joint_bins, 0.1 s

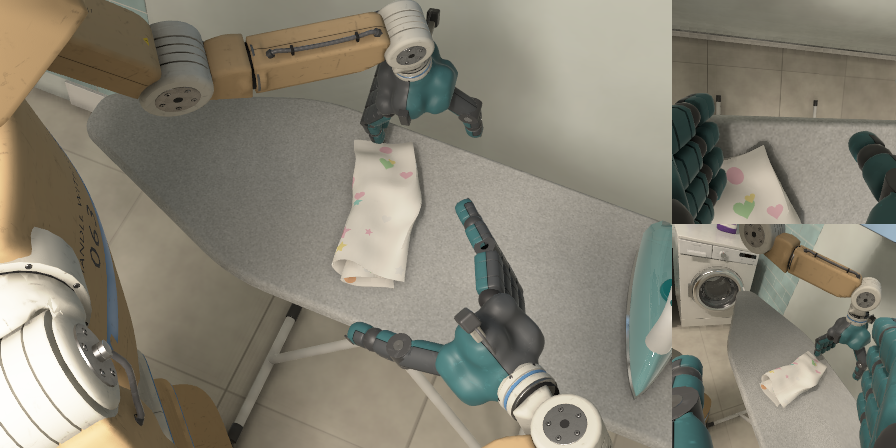R joints 20 32 91 105 -98 -3, 461 -152 1205, -14 93 -34, 90 26 34, 156, tips 0 -96 181, 43 93 184, 14 93 184, -14 93 184, -43 93 184. L joints 37 6 57 3 -75 148, 681 236 948, 30 7 -95, 74 -64 19, 128, tips 0 79 180, 43 -75 184, 14 -75 184, -14 -75 184, -43 -75 184. Torso joints 740. Camera 113 -587 2240, 23 46 -86, 92 -38 5

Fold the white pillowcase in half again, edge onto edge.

128 128 128 128 128 128 255 128 128 128 128 128 128 128 128 128 128 128 128 128 128 128 128 128 125 128 130 128 209 128 128 128 128 128 128 128 128 128 128 128 128 128 128 128 128
